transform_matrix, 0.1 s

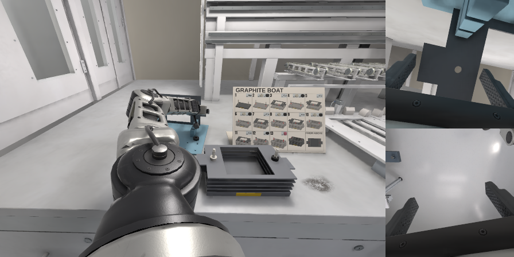R 160 -554 1023, 0 0 -100, 0 100 0, 110. L 282 898 928, 38 81 -44, -91 42 0, 104. Base. Head 77 28. Camera 61 89 1259, 20 86 -47, 97 -23 0
right matrix: -1.000 0.000 0.000 0.160 0.000 1.000 0.000 -0.554 0.000 0.000 -1.000 1.023; gripper: 0.110
left matrix: -0.184 -0.906 0.382 0.282 -0.397 0.424 0.814 0.898 -0.899 -0.001 -0.437 0.928; gripper: 0.104
base: 0.000 0.000 0.000
head: 1.340 0.486

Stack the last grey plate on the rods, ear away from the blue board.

left matrix: -0.184 -0.906 0.381 0.285 -0.397 0.423 0.815 0.905 -0.899 -0.001 -0.437 0.926
head: 1.338 0.486
